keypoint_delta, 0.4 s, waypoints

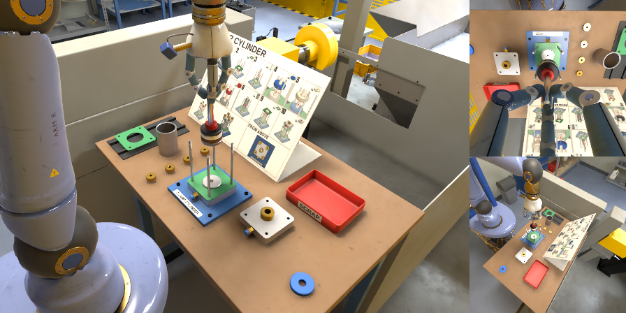R -41 356 635, 0 100 0, -19 0 98, 8, tips 0 -13 146, 10 6 145, -10 6 144. Base. Camera 646, 2 64 77, 100 -3 0

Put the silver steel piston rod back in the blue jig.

R499577502499499507502499491t500513492i485489490m513492492
